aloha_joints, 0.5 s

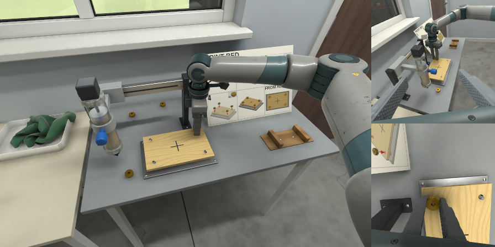R joints 88 37 -93 101 87 -86 -14, 612 -182 56, 0 0 -100, -98 22 0, 27. L joints 23 66 30 130 -55 83 -10, 403 311 391, 37 -82 -44, -91 -41 0, 110. Torso joints 606. Base. Head -14 44. Camera 135 -18 575, 70 -17 -70, -24 -97 0
[0.397, 1.149, 0.522, 2.262, -0.955, 1.443, -0.174, 0.86, 1.528, 0.642, -1.627, 1.755, 1.522, -1.498, -0.236, 0.21, 0.606, 0.000, 0.000, 0.000, -0.243, 0.767]

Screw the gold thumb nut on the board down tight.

[0.399, 1.151, 0.521, 2.262, -0.953, 1.443, -0.174, 0.86, 1.520, 0.639, -1.612, 1.751, 1.521, -1.515, 0.996, 0.00, 0.605, 0.000, 0.000, 0.000, -0.242, 0.766]
